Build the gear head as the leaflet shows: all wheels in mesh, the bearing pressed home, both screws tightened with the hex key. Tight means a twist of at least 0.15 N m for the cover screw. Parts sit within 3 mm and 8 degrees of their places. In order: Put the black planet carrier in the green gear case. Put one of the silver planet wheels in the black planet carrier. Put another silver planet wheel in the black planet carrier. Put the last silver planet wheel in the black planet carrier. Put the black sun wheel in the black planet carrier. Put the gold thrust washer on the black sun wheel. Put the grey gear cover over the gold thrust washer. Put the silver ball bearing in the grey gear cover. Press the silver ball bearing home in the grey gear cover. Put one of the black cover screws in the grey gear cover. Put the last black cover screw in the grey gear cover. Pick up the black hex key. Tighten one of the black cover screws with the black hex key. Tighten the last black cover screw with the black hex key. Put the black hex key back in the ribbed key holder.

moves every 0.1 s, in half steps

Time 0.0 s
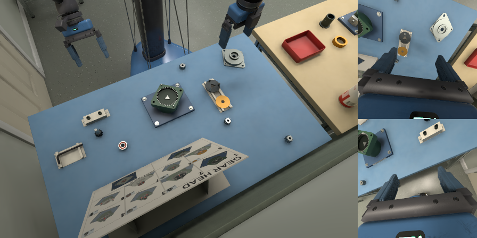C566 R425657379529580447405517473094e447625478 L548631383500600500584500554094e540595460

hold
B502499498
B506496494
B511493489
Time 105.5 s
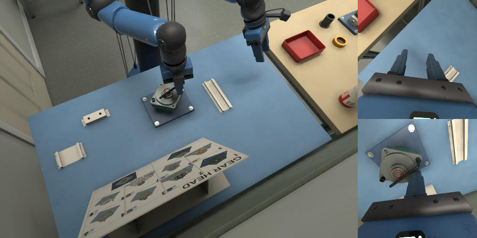C566 R502659350512599490598490520000e438621407 L581652386547585475452500412048e513624466

R461500529
R474500538
R493500546
R509500547
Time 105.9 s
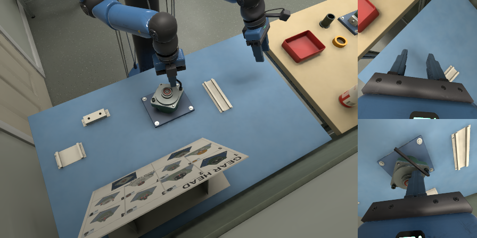C566 R498659359512599490598490520000e432623413 L581652386547585475452500412048e513624466

R526500540
R540500527
R546500507
R547498491
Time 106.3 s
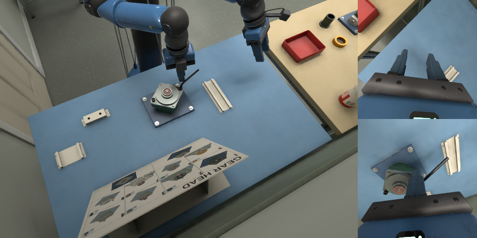C566 R506659363512599490598490519000e435623413 L581652386547585475452500412048e513624466

R539498476
R528500463
R511500456
R493498454
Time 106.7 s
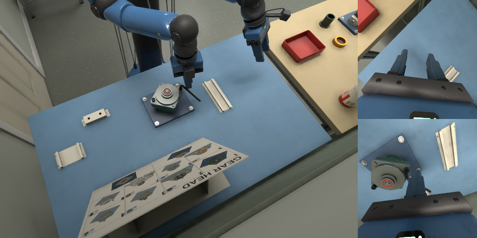C566 R511659355512599490598490519000e442620408 L581652386547585475452500412048e513624466

R477498460
R464500471
R455500488
R452500503
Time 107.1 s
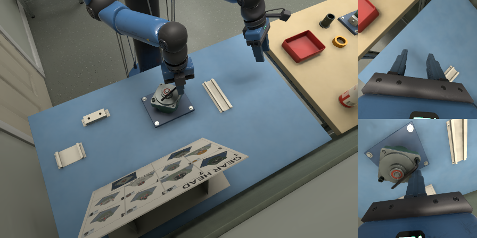C566 R503659350512599490598490520000e439621407 L581652386547585475452500412048e513624466

R458500522
R468500536
R487500544
R503500546
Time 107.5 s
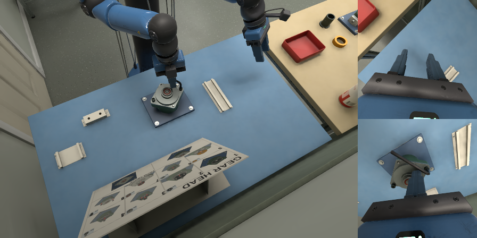C566 R498659357512599490598490519000e432623413 L581652386547585475452500412048e513624466

R519500542
R533500533
R545500516
R549498500
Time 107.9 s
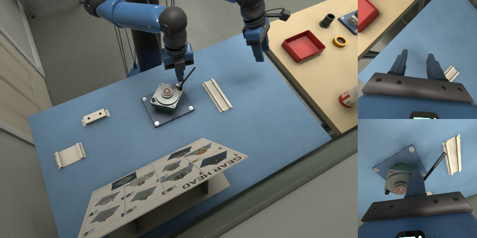C566 R505659363512599490598490519000e434623414 L581652386547585475452500412048e513624466

R542498481
R533498467
R517500458
R501500452
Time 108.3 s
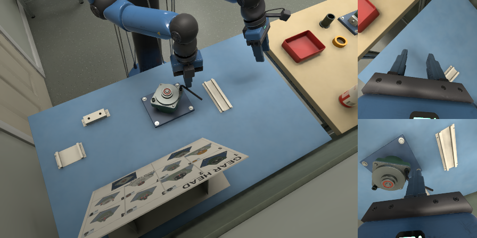C566 R511659355512599490598490520000e441620408 L581652386547585475452500412048e513624466

R483498457
R468498466
R456500482
R452500499
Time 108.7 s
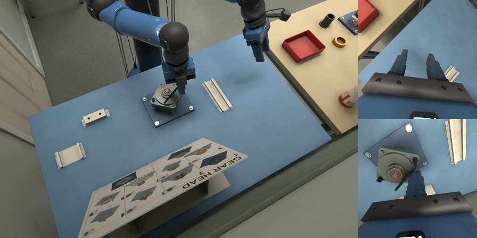C566 R504659349512599490598490520000e440621406 L581652386547585475452500412048e513624466

R457500517
R462500530
R479500541
R494500547
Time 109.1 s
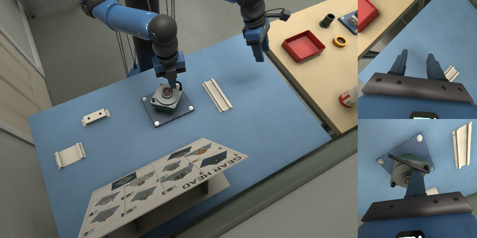C566 R497659356512599490598490519000e433623412 L581652386547585475452500412048e513624466

R514500543
R530500538
R542500524
R547500506
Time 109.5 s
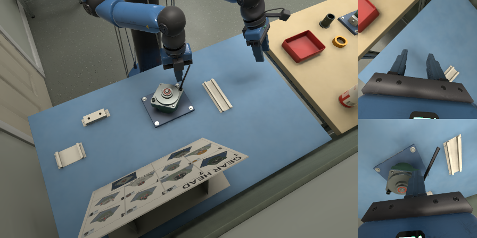C566 R504659363512599490598490519000e434623414 L581652386547585475452500412048e513624466

R545498487
R538498473
R523500460
R512500455
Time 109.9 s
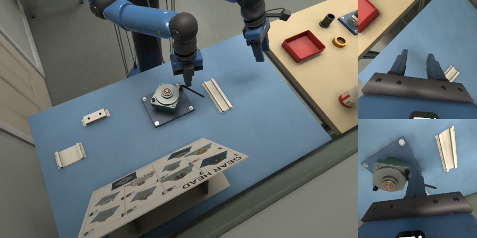C566 R511659356512599490598490519000e441621409 L581652386547585475452500412048e513624466

R517500454
R531502455
R535506459
R532504464
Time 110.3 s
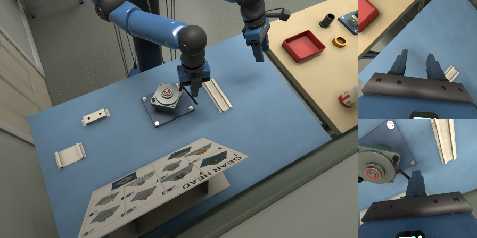C566 R517660347512599490598490520000e448617402 L581652386547585475452500412048e513624466

R519502479
hold
hold
R499498502
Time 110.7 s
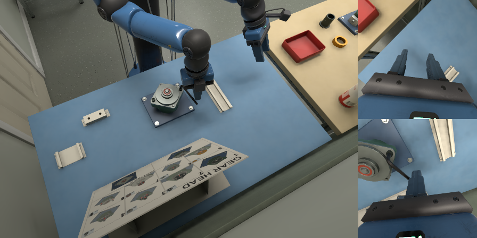C566 R519660345512599490598490520000e450615400 L581652386547585475452500412048e513624466

hold
hold
R485500487
R466500475
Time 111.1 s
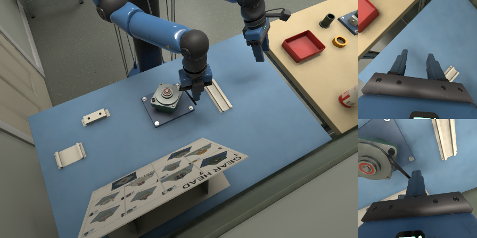C566 R517660343512599490598490519000e449616400 L581652386547585475452500412048e513624466

R462500474
R463498480
R469498486
R475500490
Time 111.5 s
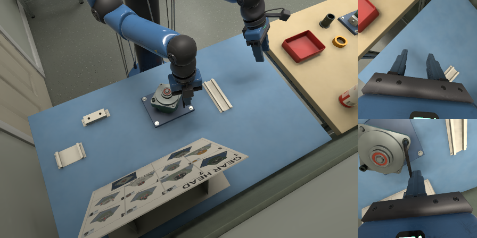C566 R509660339513599490597490520000e446617399 L581652386547585475452500412048e513624466

R478500493
R478500493
R480500494
R482500495
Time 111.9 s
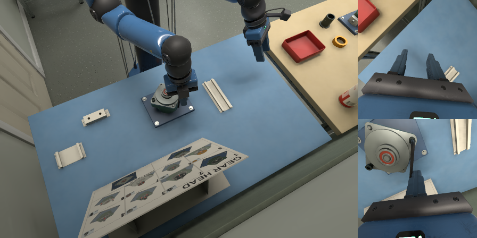C566 R506660339513599491598489520000e443618400 L581652386547585475452500412048e513624466

hold
hold
hold
R503496495
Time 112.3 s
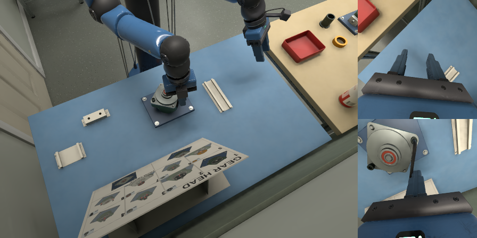C566 R506660339513599491598489519000e443618400 L581652386547585475452500412048e513624466

R512488496499502502500
R507476507498508503500
R495472521498516506524
R488480538499528509500
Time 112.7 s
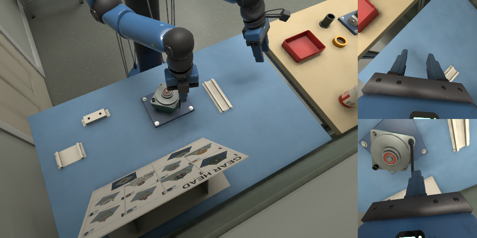C566 R506655341508599488599493510000e444618400 L581652385547585475452500412048e512624466

R484494552499538512500
R486506549499532512500
R491514538500522507500
R497522529
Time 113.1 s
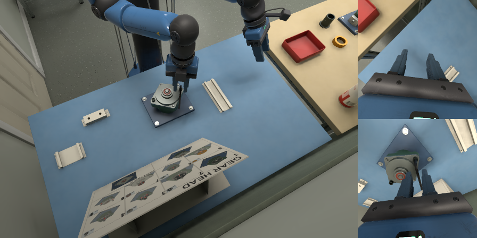C566 R504657351499599487599499489024e443619405 L581652386547585475452500412048e513624466

R500526522501504503500
R502526518
R502522518
R501512513
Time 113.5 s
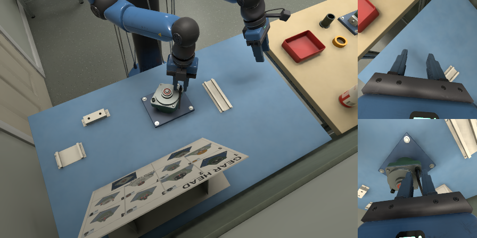C566 R504662355498599487599500488024e442620408 L581652386547585475452500412048e513624466

hold
hold
hold
hold
hold
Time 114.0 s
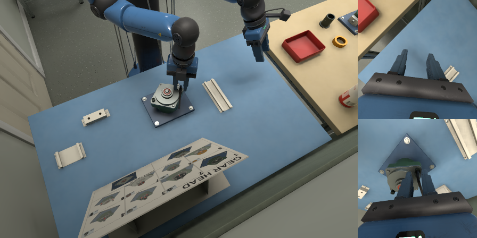C566 R504662355498599487599500488024e442620408 L581652386547585475452500412048e513624466

R501500498501492498500
R501500498503486499476
hold
hold
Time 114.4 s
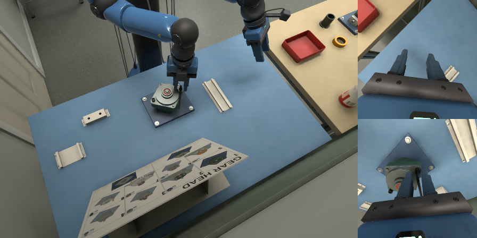C566 R504663355499599488600500494024e442620408 L581652386547585475452500412048e513624466

hold
hold
hold
hold
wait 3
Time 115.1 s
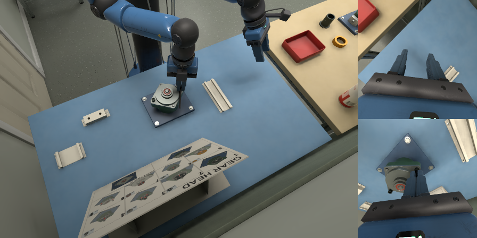C566 R505663355500599488600500494005e442620408 L581652386547585475452500412048e513624466

R496486499493500500500
R491470496487498501500
R473460486487494501500
R456458479490490500500
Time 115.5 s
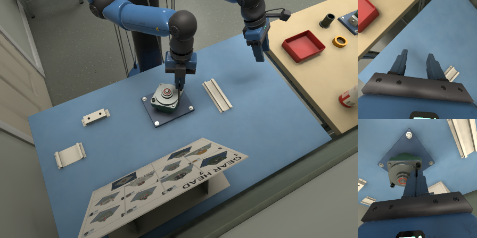C566 R502657354500598482600500497005e440621410 L581652386547585475452500412048e513624466

R437472469494482501500
R423492460499474502500
R423506460500476500500
R434514465500480500500
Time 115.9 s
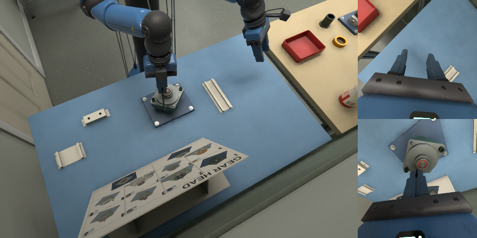C566 R486654346503598480599499513005e432623412 L581652386547585475452500412048e513624466

R457522478
R478524490
R492516497
R498506499
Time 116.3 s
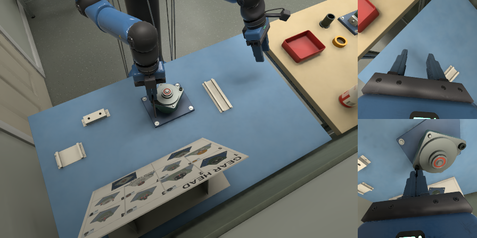C566 R480659343504598480598500518005e428624413 L581652386547585475452500412048e513624466

hold
hold
R500500500500498500500
R500504500
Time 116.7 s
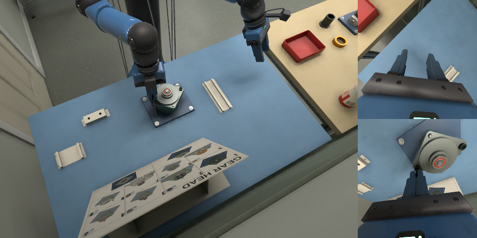C566 R480659343504598480598500518005e428624413 L581652386547585475452500412048e513624466

R500506500
R500506500
R501504498
hold
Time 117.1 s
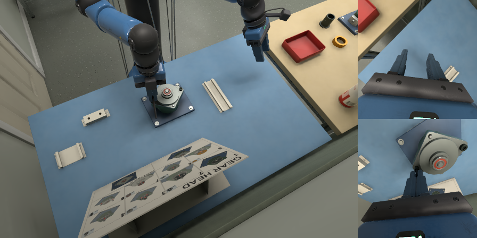C566 R480660343504598480598500518005e428624413 L581652386547585475452500412048e513624466

hold
R503500499
hold
R502498501
R501498503498500499500
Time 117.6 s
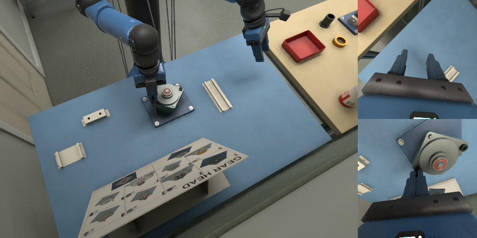C566 R480660343504598480598500518005e428624413 L581652386547585475452500412048e513624466

R499500504
R496500502
R494500501
R496500499
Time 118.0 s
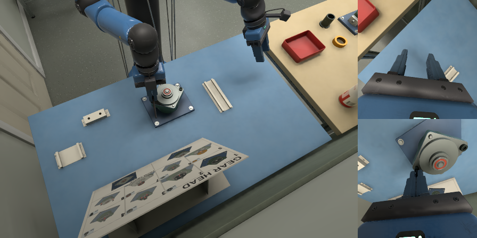C566 R480660343505598479598499518005e428624414 L581652386547585475452500412048e513624466

R496500495
R499500494
R502500494
R501500496
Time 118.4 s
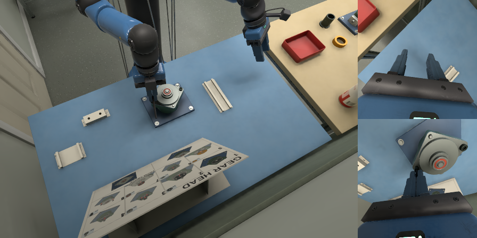C566 R480660343504598480598500518005e428624413 L581652386547585474452500412048e513624466

R500500500
R500502500
R500506500
hold
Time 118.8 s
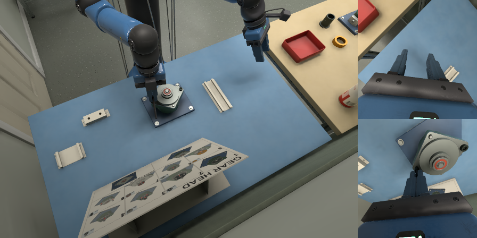C566 R480661343504598480598500518005e428624414 L581652386547585475452500412048e513624466

hold
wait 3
R500500500500500500510
hold
hold
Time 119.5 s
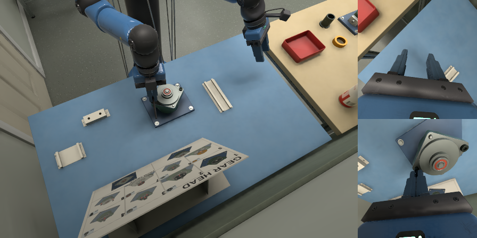C566 R480661343504598480598500518005e428624414 L581652386547585475452500412048e513624466

hold
hold
hold
R499498502
R496494517
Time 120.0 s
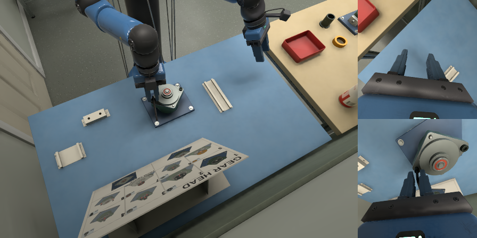C566 R480661343504598480598500518015e428624414 L581652386547585475452500412048e513624466

R496488534501500498485
R509486540509500494500
R522490535517498490500
R531494504
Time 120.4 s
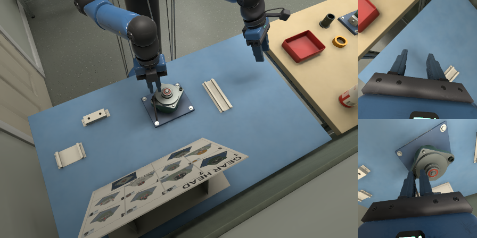C566 R483658351509599487598494519013e427624416 L581652386547585475452500412048e513624466

R533498474504500498500
R522502457
R507504451
R489502456
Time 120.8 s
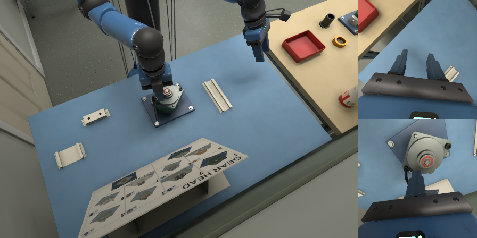C566 R487659341509599488598493518000e432623409 L581652386547585475452500412048e513624466

R474500463
R460500477
R454500490
R456500508
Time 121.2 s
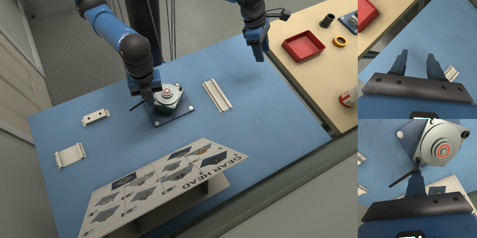C566 R478659337510599487598493518000e430623408 L581652386547585475452500412048e513624466

R461500524500500500500
R471500538
R486500546
R507500546
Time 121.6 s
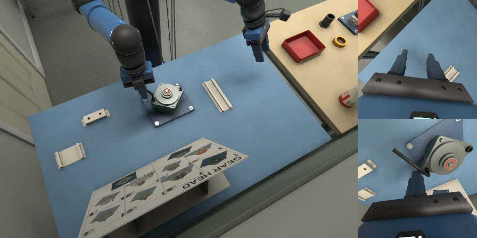C566 R473659346510599487598493518000e425625415 L581652386547585475452500412048e513624466

R525500541
R537500528
R545500512
R548500494
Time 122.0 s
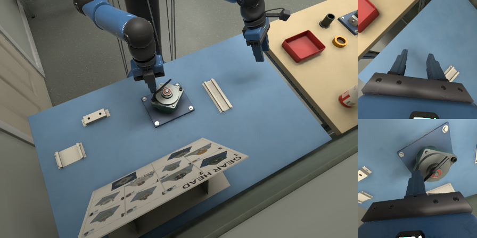C566 R482659350509599487598493519000e426625416 L581652386547585475452500412048e513624466

R541500482
R525498485
hold
hold
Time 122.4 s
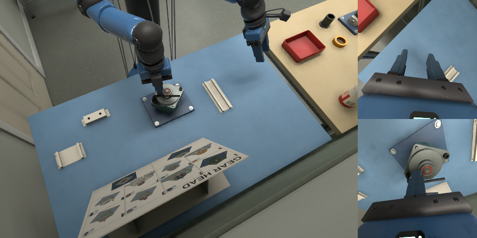C566 R486659348509599488598493518000e429624412 L581652386547585475452500412048e513624466

hold
hold
hold
hold
